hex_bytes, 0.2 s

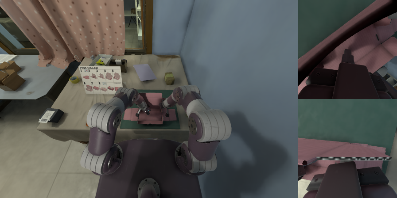R 119 797 474, -18 92 34, 96 9 25, 0. L -8 844 435, 30 95 0, 68 -22 -70, 0. Base. Head 0 54. Camera 1621, 0 81 58, 100 0 0

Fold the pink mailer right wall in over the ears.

803802804800800800FFF7F48625D8810804826930800800800800800
